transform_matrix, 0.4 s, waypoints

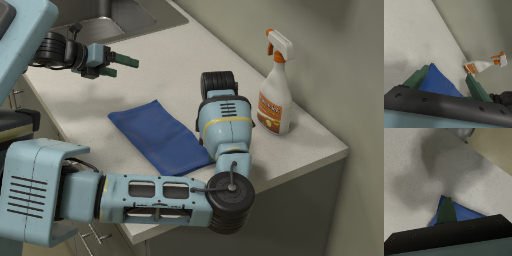R 449 -481 24, 0 1 -100, -100 4 0, 0. L 577 -204 154, 58 -64 -50, -30 -74 60, 90. Camera -677 -712 1007, 76 19 -61, 26 -97 1
right matrix: -0.045 -0.999 0.005 0.449 -0.999 0.045 0.007 -0.481 -0.007 -0.004 -1.000 0.024; gripper: 0.000
left matrix: 0.756 -0.299 0.582 0.577 0.204 -0.738 -0.643 -0.204 0.622 0.605 -0.497 0.154; gripper: 0.090

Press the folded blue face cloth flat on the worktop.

right matrix: -0.045 -0.999 0.003 0.426 -0.999 0.045 0.004 -0.467 -0.004 -0.003 -1.000 0.097; gripper: 0.060
left matrix: 0.756 -0.300 0.582 0.577 0.204 -0.737 -0.645 -0.204 0.622 0.606 -0.496 0.154
